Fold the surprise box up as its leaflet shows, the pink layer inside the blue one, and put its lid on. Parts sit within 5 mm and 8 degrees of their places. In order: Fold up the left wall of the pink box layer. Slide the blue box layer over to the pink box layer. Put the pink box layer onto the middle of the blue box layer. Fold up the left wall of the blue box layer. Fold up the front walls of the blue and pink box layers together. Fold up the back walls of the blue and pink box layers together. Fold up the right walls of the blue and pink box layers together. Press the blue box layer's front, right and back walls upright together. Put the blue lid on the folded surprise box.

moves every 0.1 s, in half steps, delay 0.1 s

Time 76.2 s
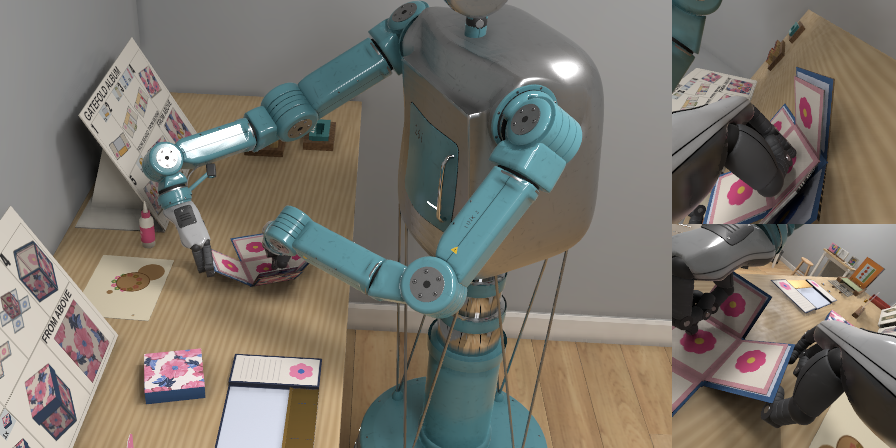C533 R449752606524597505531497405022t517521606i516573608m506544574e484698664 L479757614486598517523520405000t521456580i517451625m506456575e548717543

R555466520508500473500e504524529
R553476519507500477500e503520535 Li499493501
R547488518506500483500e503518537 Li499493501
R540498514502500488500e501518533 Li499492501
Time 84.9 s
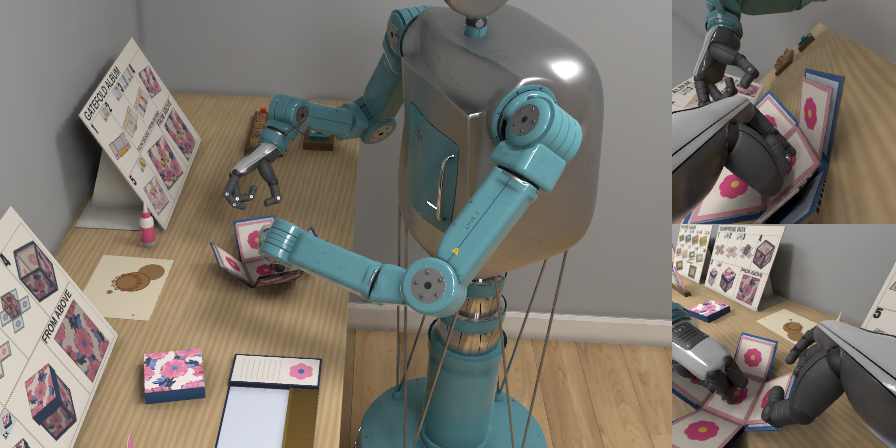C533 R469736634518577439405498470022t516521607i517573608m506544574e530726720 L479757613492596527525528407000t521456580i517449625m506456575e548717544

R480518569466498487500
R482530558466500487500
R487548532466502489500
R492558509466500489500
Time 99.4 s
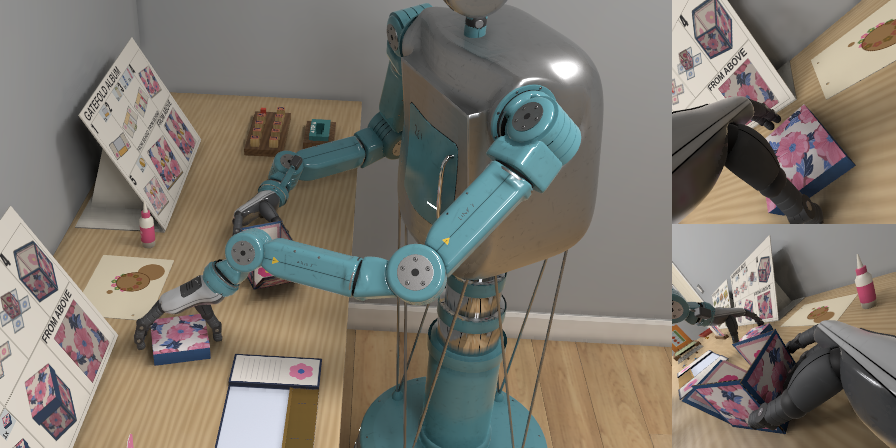C533 R473751622530534411405500468056t518495625i521595627m506538605e541732711 L441756555490599498597510523096t515519619i521387620m504387622e541710542

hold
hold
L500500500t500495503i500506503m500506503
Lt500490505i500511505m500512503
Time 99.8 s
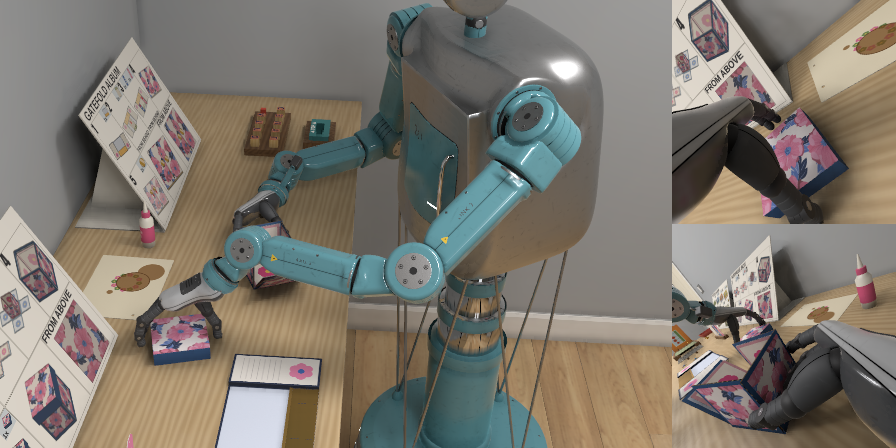C533 R473751622530534411405500468056t518495625i521595627m506538605e541732711 L441756556490599498597510522096t515519619i521387620m504387622e540710543

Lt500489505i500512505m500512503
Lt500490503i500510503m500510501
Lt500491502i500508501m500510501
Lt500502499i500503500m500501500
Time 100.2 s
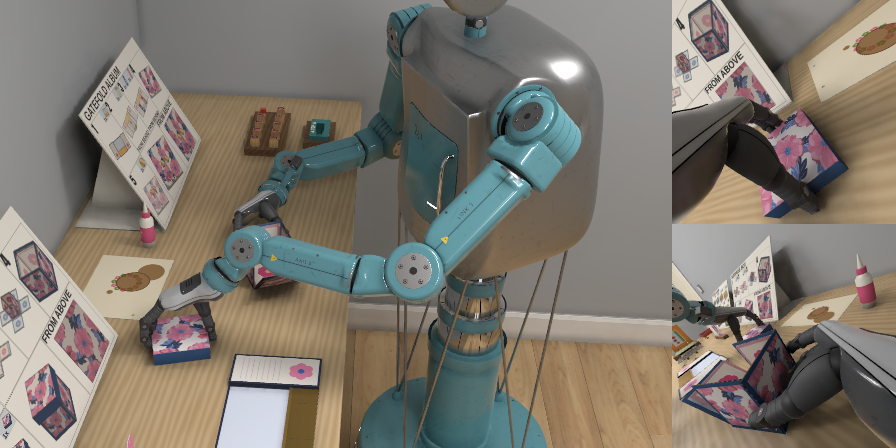C533 R473751622530534411405500468056t518495625i521595627m506538605e541732711 L441756556490599498597510522095t515509624i521399625m504400625e540710543

Lt500498500i500503501m500501500
Lt500492502i500505502m500501500
Lt500490503
Lt500489503i500508501m500507500
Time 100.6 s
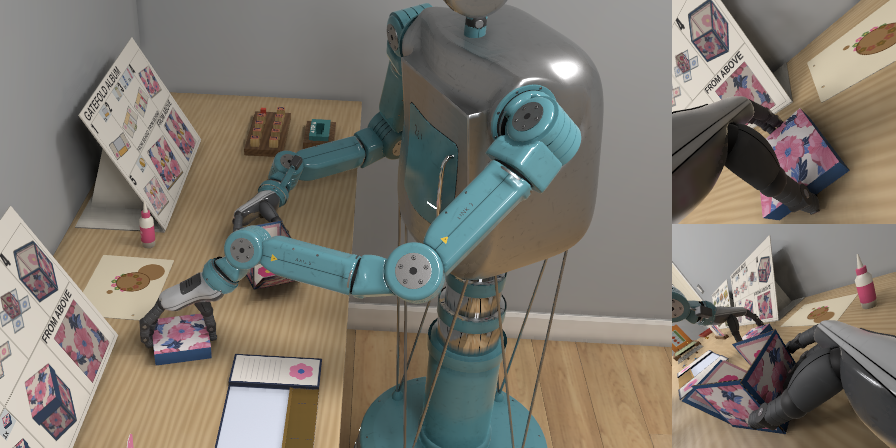C533 R473751622530534411405500468056t518495625i521595627m506538605e541732711 L441756557490599498597510522094t515510623i521400625m504401625e540710543

Lt501487503i500511501
hold
hold
L500484500502500500500
L502464498504498501500
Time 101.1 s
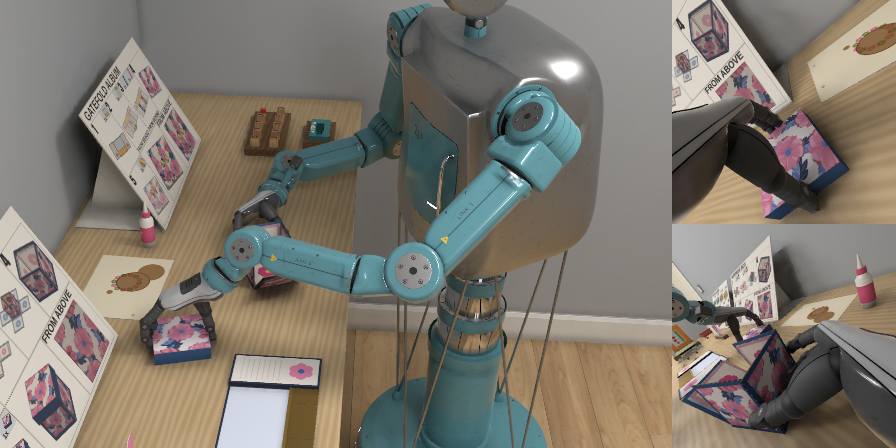C533 R473751622530534411405500468056t518495625i521595627m506538605e541732711 L441756556490599498597510522093t515510624i521401625m504401625e540710543

L512438502508496500500
L524424511515496499500
L544428523518496500500e523500468
L560446535518496500500
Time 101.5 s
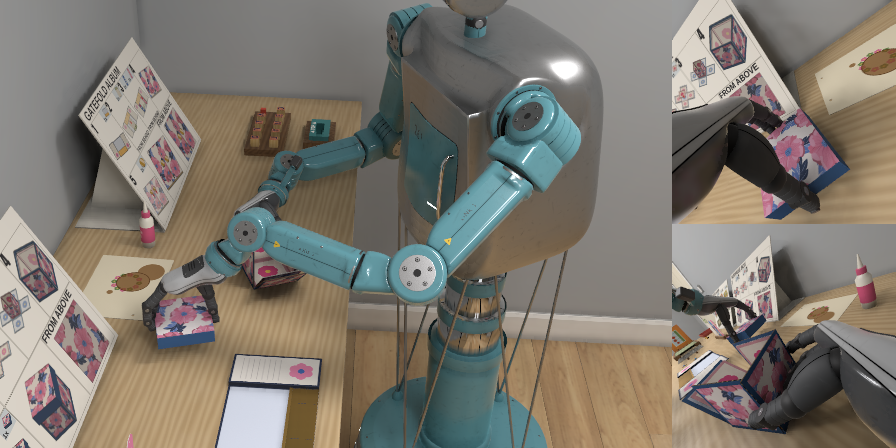C533 R473751622530534411405500468056t518495625i521595627m506538605e541732711 L443744558490599504596509525093t515509624i521401625m504401625e541709540

L570462545518496500500
L573470552518496500500
L576478557519496498500
L580484557519496498500t499488503
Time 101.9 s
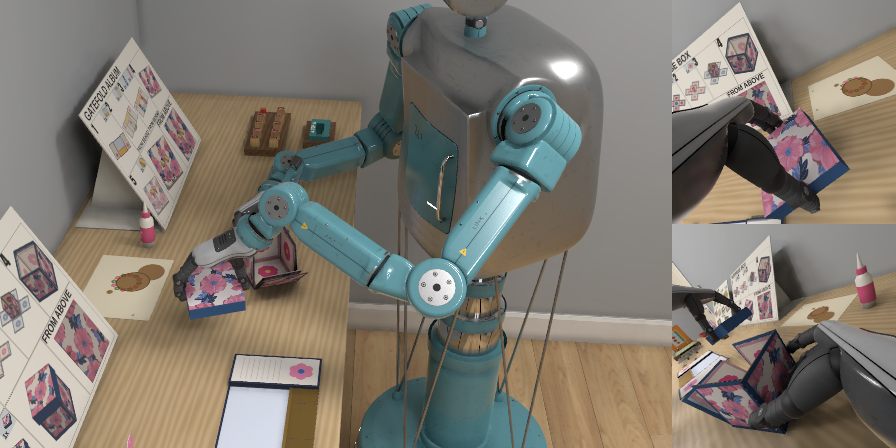C533 R473751622530534411405500468056t518495625i521595627m506538605e541732711 L457735567489598516596506528093t515509624i521402625m504401625e549713535

L582486558519496498500
L582486556518496500500
L576486557520496500500e538526506
L566490556521496498500e530524512
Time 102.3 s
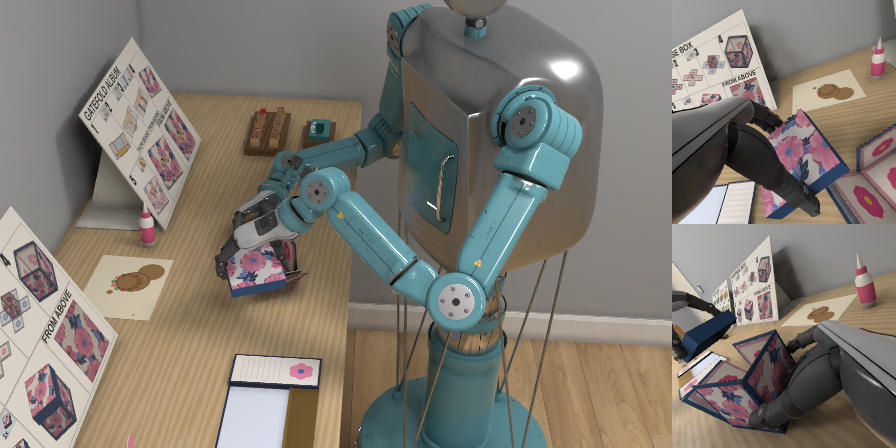C533 R473751622530534411405500468056t518495625i521595627m506538605e541732711 L474731579488595529595502532095t515512623i521402625m504401625e558719536

L538502553519496498500e520522522
L513514546516496499500e513518525
L501514527511498498500
hold
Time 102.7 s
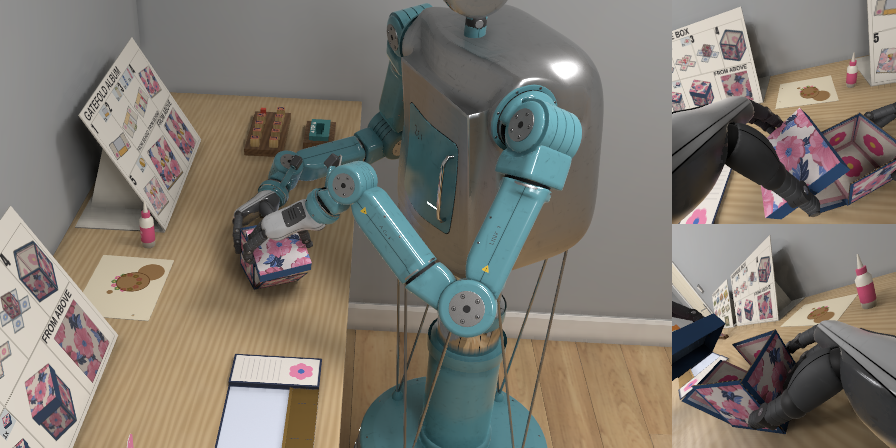C533 R473751622530534411405500468056t518495625i521595627m506538605e541732711 L483731590487590541594498535095t515512623i521402625m504401625e563724540

L500500502502500500500
hold
L500500500
L498506502
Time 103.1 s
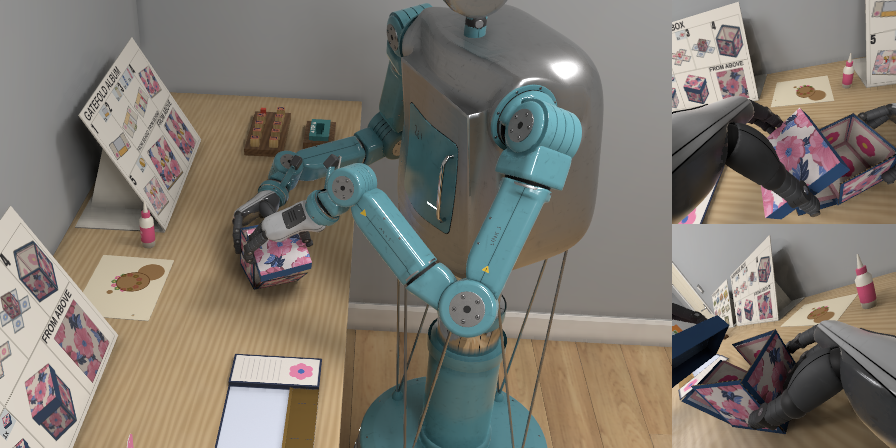C533 R473751622530534411405500468056t518495625i521595627m506538605e541732711 L483732592487590543594496535095t515512623i521402625m504401625e563724541

L497520505500502498500
L498526510
L496524511
L492512519493500496500
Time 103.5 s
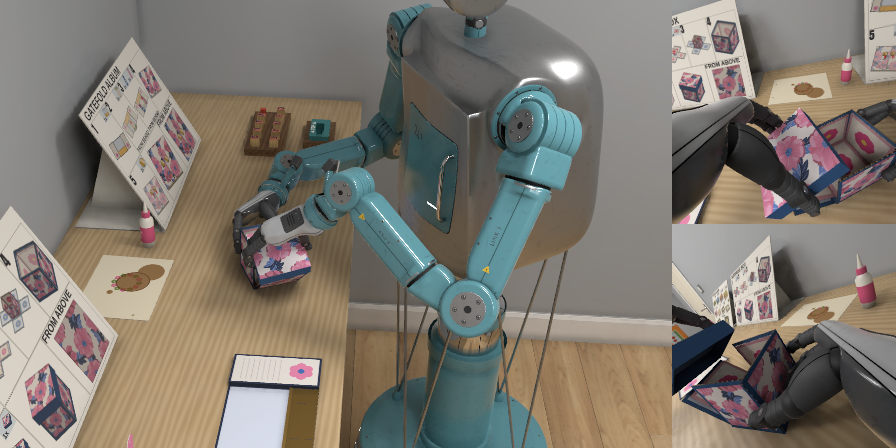C533 R473751622530534411405500468056t518495625i521595627m506538605e541732711 L482735593489590543594496534095t515512623i521402625m504401625e564725541

L488498530481500492500
L484486538477500491500t501485504i499508501e430480533
L484484538477500491500e428470524
L487488534479500492500e436468522
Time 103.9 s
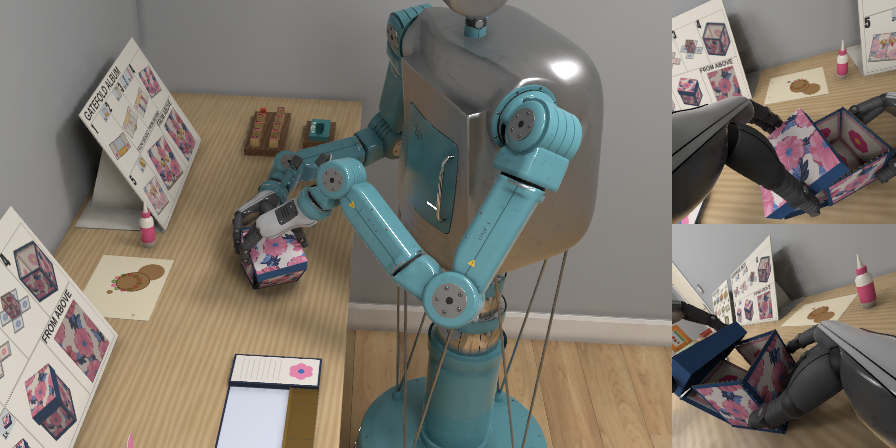C533 R473751622530534411405500468056t518495625i521595627m506538605e541732711 L480735598492594534594495535095t515512623i521401625m504401625e555723547

L487490532483500492500e447474528
L487492534487500495500
L488494536489500496500
L489496534493500496500
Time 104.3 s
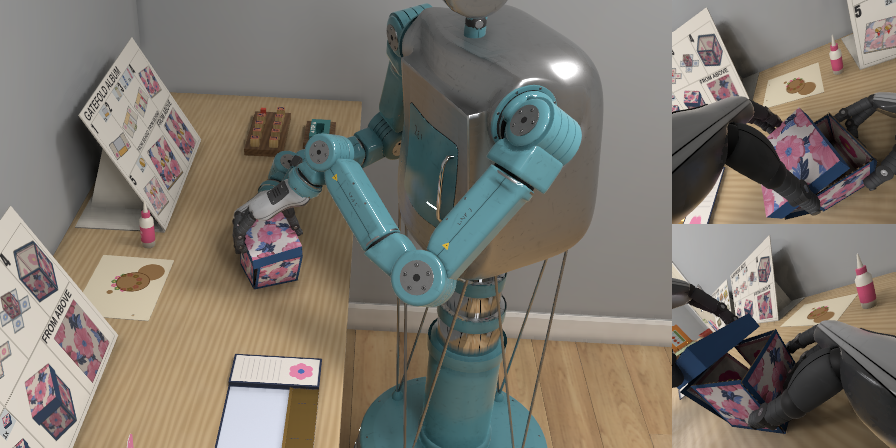C533 R473751622530534411405500468056t518495625i521595627m506538605e541732711 L477733604497598521593495536095t515511623i521401625m504401625e544718552

L490496531495500497500
L494498521496500499500
L496498509
Lt499486503i500510501
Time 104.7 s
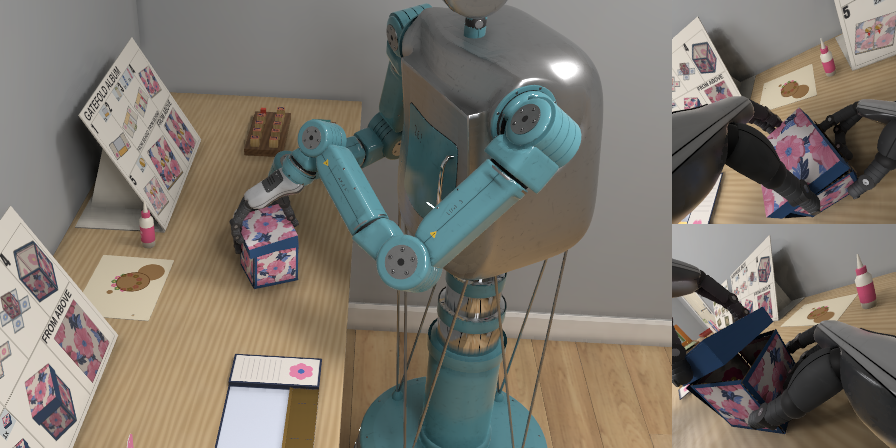C533 R472751622530534411405500468056t518495625i521595627m506538605e541732711 L475733610499599517593495536095t515511624i521401625m504401625e539716559

L500500500500500500500
hold
L500500502498500500500
L501500504495502497500
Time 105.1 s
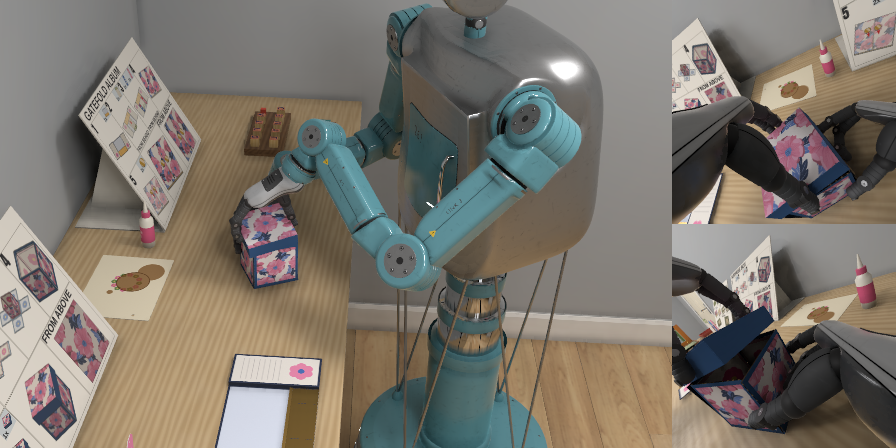C533 R473751622530534411405500468056t518495625i521595627m506538605e541732711 L475733611499599516593495536094t515510624i521402624m504401625e539716559

L502502509489504494500
L502502511487504493500e479480512
L500502510485502495500e476476507
L501506506484500501500e477476503
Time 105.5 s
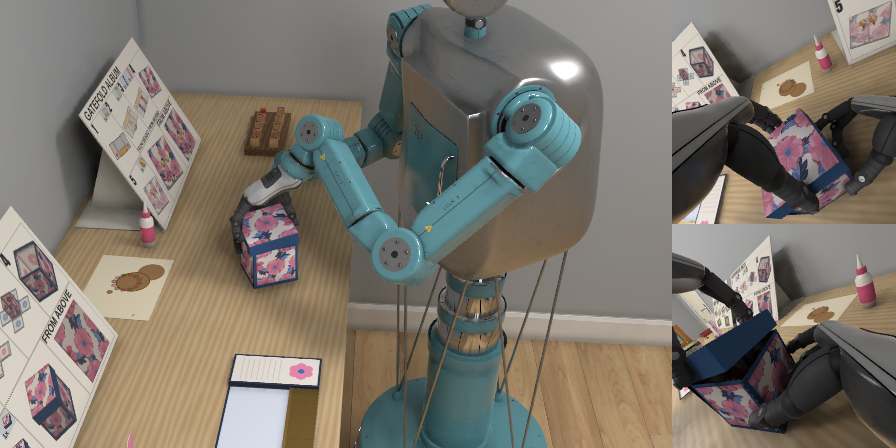C533 R473751622530534411405500468056t518495625i521595627m506538605e541732711 L476733612503599510594494534093t515510624i521402624m504401625e536714561

L505510507483500505500e480478500
L505510505484500509500e484480497
L505510505487500512500e491486494
L504510503494500511500
